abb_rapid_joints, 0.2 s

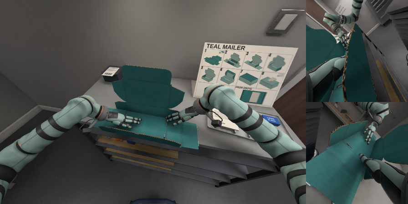R joints 53 51 -27 115 110 -105 18, 474 -153 847, -4 -15 -99, 29 95 -15, 25, tips 47 87 62, 22 121 81, 3 129 85. L joints 44 55 -27 113 110 -80 -10, 476 145 821, 4 -11 -99, -18 98 -12, 25, tips 46 -88 62, 22 -120 81, 3 -130 85. Torso joints 156. Base. Head 0 31. Camera 209 0 1269, 70 0 -71, 0 -100 0
T_ROB_R: MoveAbsJ [52.9,50.8,-26.6,114.6,110.1,-105.4,17.7], vmax, fine, tool0;
T_ROB_R: g_MoveTo 25.4;
T_ROB_R: Set_thumb [47.1,87.4,62.1];
T_ROB_R: Set_index [22.2,121.4,80.6];
T_ROB_R: Set_middle [2.5,129.3,84.6];
T_ROB_L: MoveAbsJ [44.4,55.1,-26.7,112.7,109.9,-80.2,-10.2], vmax, fine, tool0;
T_ROB_L: g_MoveTo 24.8;
T_ROB_L: Set_thumb [46.4,-87.6,62.2];
T_ROB_L: Set_index [22.1,-120.3,81.3];
T_ROB_L: Set_middle [3.0,-129.7,84.9];
Set_torso [156.2];
Set_base [0.0,0.0,0.0];
Set_head [-0.1,31.4];

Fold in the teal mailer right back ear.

T_ROB_R: MoveAbsJ [53.0,50.8,-26.7,114.4,110.0,-105.4,17.9], vmax, fine, tool0;
T_ROB_R: g_MoveTo 24.6;
T_ROB_R: Set_thumb [47.0,87.4,62.1];
T_ROB_R: Set_index [22.2,122.1,80.3];
T_ROB_R: Set_middle [-0.5,127.3,87.0];
T_ROB_L: MoveAbsJ [44.6,54.8,-27.4,112.1,109.3,-80.5,-10.3], vmax, fine, tool0;
T_ROB_L: g_MoveTo 22.4;
T_ROB_L: Set_thumb [46.5,-87.8,62.4];
T_ROB_L: Set_index [22.0,-120.1,81.5];
T_ROB_L: Set_middle [5.1,-127.6,86.0];
Set_base [-0.2,0.0,0.0];
Set_head [-0.2,31.4];
